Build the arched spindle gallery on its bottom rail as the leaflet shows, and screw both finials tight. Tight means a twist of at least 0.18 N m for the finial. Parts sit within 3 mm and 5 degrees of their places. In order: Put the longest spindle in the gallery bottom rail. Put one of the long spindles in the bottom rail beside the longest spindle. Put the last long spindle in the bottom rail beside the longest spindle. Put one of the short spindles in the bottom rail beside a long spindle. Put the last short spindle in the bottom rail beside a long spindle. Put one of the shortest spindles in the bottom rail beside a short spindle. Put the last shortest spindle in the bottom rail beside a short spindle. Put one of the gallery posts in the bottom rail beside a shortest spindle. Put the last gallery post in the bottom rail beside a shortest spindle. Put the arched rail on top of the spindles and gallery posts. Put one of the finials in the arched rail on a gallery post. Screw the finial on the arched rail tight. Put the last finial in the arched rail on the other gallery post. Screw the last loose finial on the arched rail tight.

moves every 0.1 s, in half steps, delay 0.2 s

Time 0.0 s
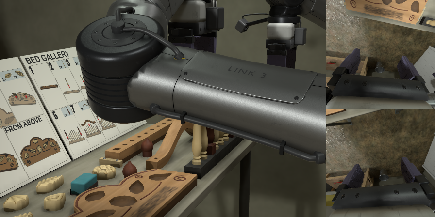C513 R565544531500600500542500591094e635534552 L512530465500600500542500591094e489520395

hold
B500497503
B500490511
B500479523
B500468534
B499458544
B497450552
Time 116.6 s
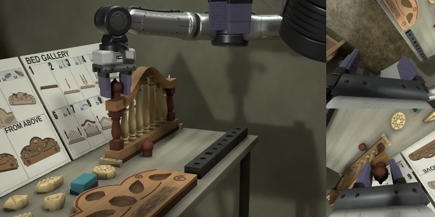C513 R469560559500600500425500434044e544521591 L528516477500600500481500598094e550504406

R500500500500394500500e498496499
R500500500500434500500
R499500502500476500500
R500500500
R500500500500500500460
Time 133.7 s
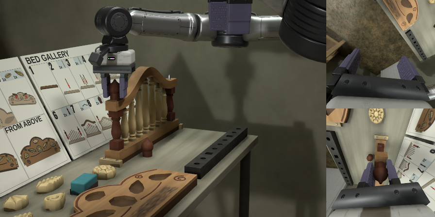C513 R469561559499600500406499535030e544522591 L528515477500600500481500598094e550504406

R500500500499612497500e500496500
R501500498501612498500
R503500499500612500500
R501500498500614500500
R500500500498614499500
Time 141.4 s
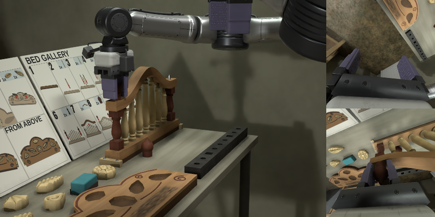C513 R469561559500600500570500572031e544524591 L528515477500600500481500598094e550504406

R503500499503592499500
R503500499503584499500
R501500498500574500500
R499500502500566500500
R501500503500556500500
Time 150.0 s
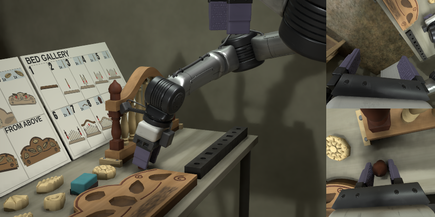C513 R486600547471595513542500591032e554538599 L528516477500600500481500598094e550504406

R501496498
R506476496
R513454495
R521438499
R524432505
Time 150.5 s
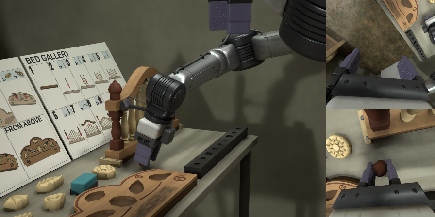C513 R488596546471595513542500591030e554536600 L528516477500600500481500598094e550504406

R525434526
R527440551
R528450576
R526458588
R527460593
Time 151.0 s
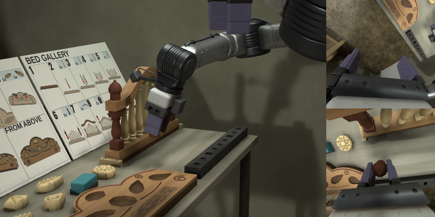C513 R495579556471595513542500591030e563528610 L528516477500600500481500598094e550504406

R527462593
R527462593
R527462593
R525462592
R525462592
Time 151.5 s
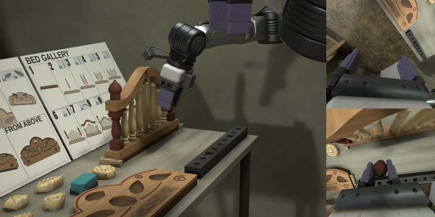C513 R502569581471595513541500591030e582521621 L528516477500600500481500598094e550504406

R527462593
R527462593
R527462593
R525462592e554488513
R524462594e550494511
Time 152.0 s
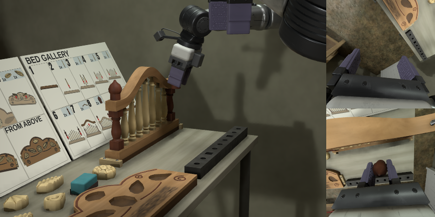C513 R509558605471595513541500591030e600514627 L528516477500600500481500598094e550504406

R518464593
R496470587
R472480577
R456496554
R453510533
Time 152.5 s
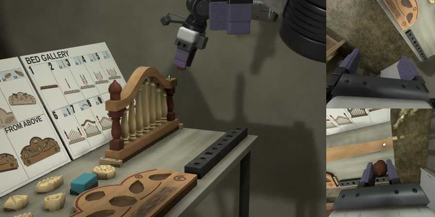C513 R510550629471595513541500591030e605514628 L528516477500600500481500598094e550504406

R466520515
R482524505
R496518500
hold
hold
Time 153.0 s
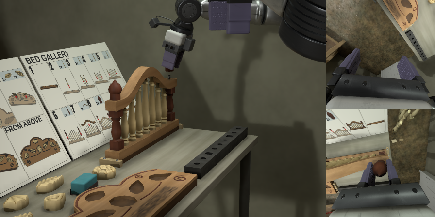C513 R504554634471595514542500591030e598515627 L528516477500600500481500598094e550504406

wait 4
R498502499
hold
R500506500
R500510500
R500512500
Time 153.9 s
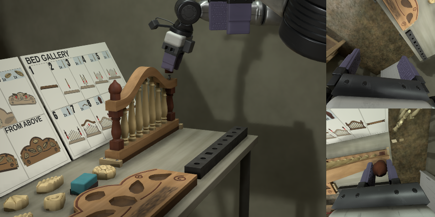C513 R503555634471595514542500591030e598515627 L528516477500600500481500598094e550504406

R500512500
R500512500
R500512500
R500508500
hold
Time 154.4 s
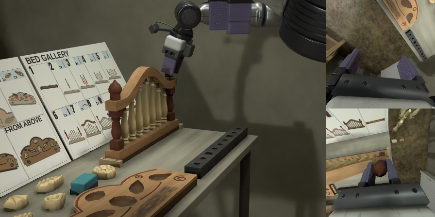C513 R503558634471595514542500591030e598515627 L528516477500600500481500598094e550504406

hold
R500502500500500500514
hold
hold
hold
hold
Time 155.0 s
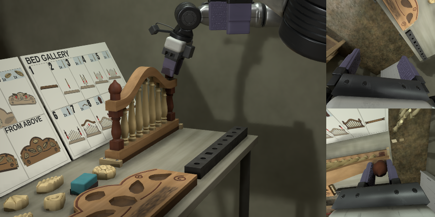C513 R503559634471595514542500591040e598515627 L528516477500600500481500598094e550504406

hold
R500500500496500494500
R500502500492500485500
R497502501489500477500
R497502501489500472500
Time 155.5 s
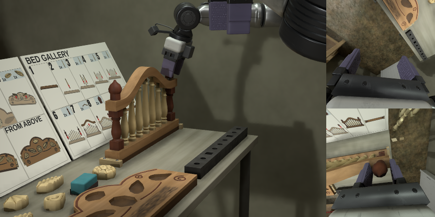C513 R504559634476596511542500591044e596516626 L528516477500600500481500598094e550504406

R498502499489500472500
R500502500489500472500
R500502500493476479500
R498500499496436489500
R500500500499406497500
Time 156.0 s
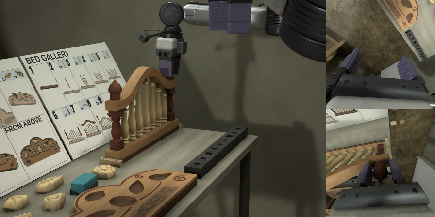C513 R503559634499600501536500593044e584518622 L528516477500600500481500598094e550504406

R502500501500396500500
R502500501500396500500
R500500500500396500500
R500502500500396500500
R500502500499396502500
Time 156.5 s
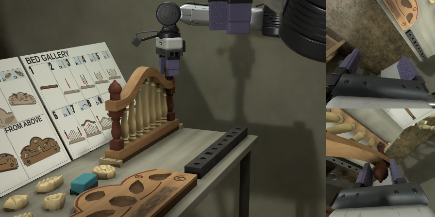C513 R503559634500600500447500585044e584519622 L528516477500600500481500598094e550504406

R500500500499394502500
R500498500500396500500
R500500500500396500500e499494502
R500500500500394500500
R500500500500396500500
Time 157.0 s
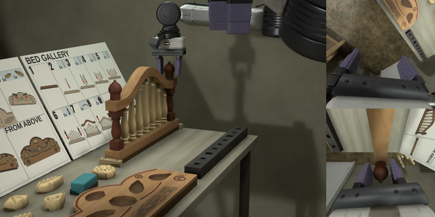C513 R503560634500600500400500505044e584518622 L528515477500600500481500598094e550504406

R500500500500396500500
R500500500499394502500
R500500500499394502500
R500500500500420500500
R500500500500460500500
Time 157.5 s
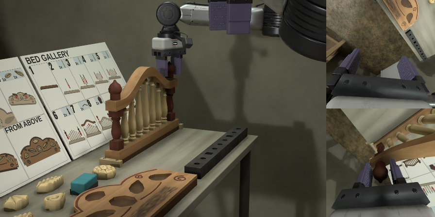C513 R503560634500600500440500420044e584518622 L528516477500600500481500598094e550504406

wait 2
R500500500500502500460
R500500500500500500460
R500500500500500500460
hold
R500500500500500500460
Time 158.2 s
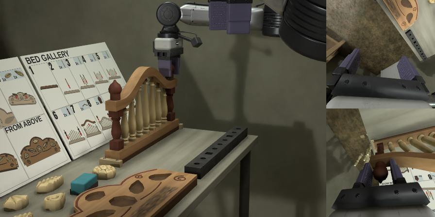C513 R503560634500600500455500411044e584518622 L528516477500600500481500598094e550504406

hold
hold
hold
R500500500500526500500
R500500500500570500500
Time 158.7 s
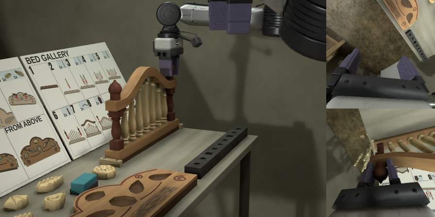C513 R503560634500600500455500411031e584518622 L528516477500600500481500598094e550504406

R500500500500602500500
R500500500501610498500
R500500500501612498500
R500500500501614498500
R500500500501614498500e500494500 Le502500501
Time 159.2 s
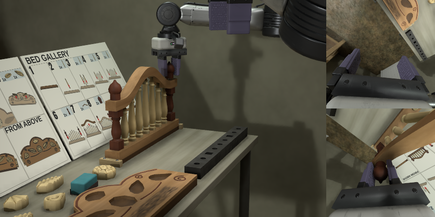C513 R503560634500600500403500475031e584519622 L528516477500600500481500598094e550504406

R500500500501614498500
R502500501500612500500
R502500501500614500500
R500500500498614499500
R500500500499614497500
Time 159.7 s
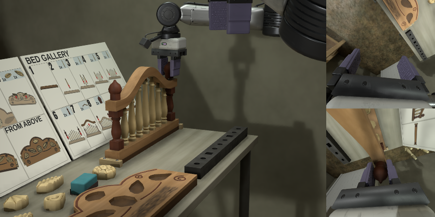C513 R503560634499600500430499571031e584518622 L528515477500600500481500598094e550504406

R501500498499612497500
R501500498498612499500
R501500498498612499500
R501500498498614499500
R501500498498614499500
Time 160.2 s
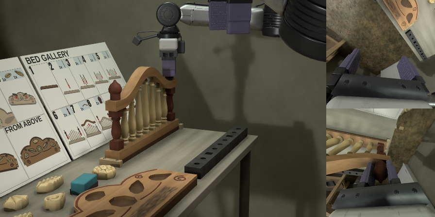C513 R503560634500600501526499596031e584519622 L528516477500600500481500598094e550504406

R501500498500614500500
R498500499500612500500
R500500500500612500500e499494502
R500500500500612500500
R500500500500614500500
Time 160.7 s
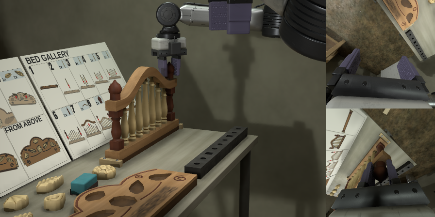C513 R503560634500600500597499526031e583519622 L528516477500600500481500598094e550504406

R500500500500614500500
R500500500500614500500
R500500500500614500500
R500500500500614500500
R500500500500588500500
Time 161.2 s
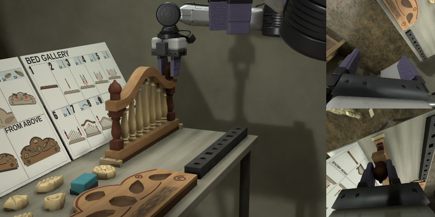C513 R503560634500600500570500429031e584518622 L528516477500600500481500598094e550504406

R500500500500544500500
hold
hold
R500500500500500500514
hold
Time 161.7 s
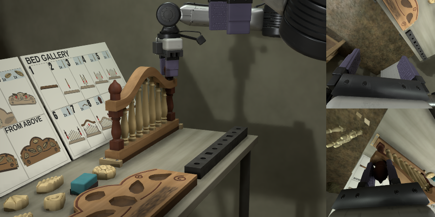C513 R503560634500600500537500407031e584519622 L528516477500600500481500598094e550504406

hold
hold
hold
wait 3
R500500500500492500500
R500500500500454500500
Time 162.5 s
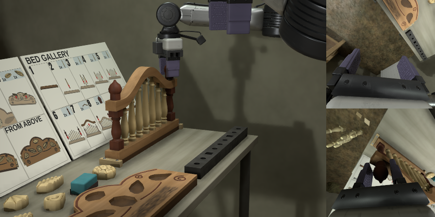C513 R503560634500600500537500407045e584519622 L528516477500600500481500598094e550504406

R500500500500412500500
R500500500500390500500
R500500500500388500500
R500500500500388500500
R500500500500386500500
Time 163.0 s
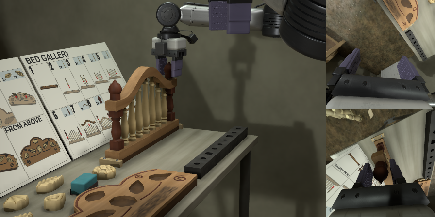C513 R503560634500600500590500457045e584519622 L528516477500600500481500598094e550504406

R501500498500386500500
R500500500500386500500
R500500500498388499500
R500500500498388499500
R500500500500388500500
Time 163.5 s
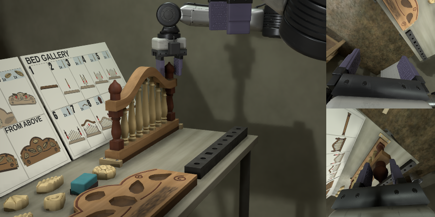C513 R503560634500600500583500556045e584519622 L528516477500600500481500598094e550504406

R500500500500386500500
R500500500500386500500
R500500500499388502500e501494503
R500500500499388502500
R500498500500386500500
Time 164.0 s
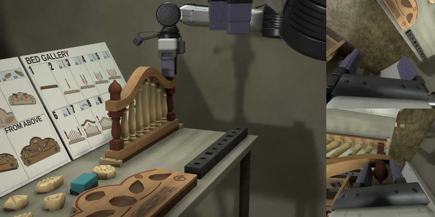C513 R503560634500600500493500600045e584519622 L528515477500600500481500598094e550504406

R500500500500388500500
R500500500500388500500
R500500500500388500500
R500500500500386500500
R500500500500386500500
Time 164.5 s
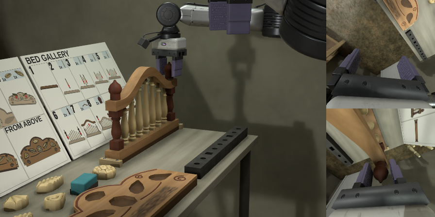C513 R503560634500600500410500544045e584519622 L528516477500600500481500598094e550504406

R500500500500386500500
R500500500500388500500
R500500500499388502500
R500500500499388502500
R500500500500394500500e500494500 Le502500501
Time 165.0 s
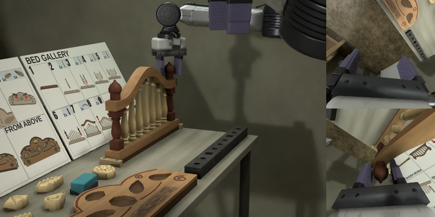C513 R503560634500600500417500444045e584519622 L528516477500600500481500598094e550504406

R500500500500434500500
R500498500500476500500
hold
R500502500500500500460
R500500500500500500460
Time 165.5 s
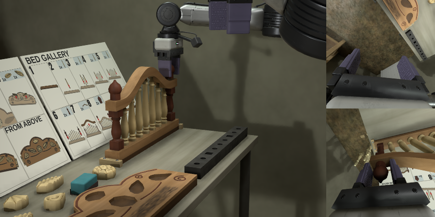C513 R503560634500600500455500411045e584519622 L528515477500600500481500598094e550504406

R500500500500500500460
R500500500500500500460
hold
hold
R500500500500508500500
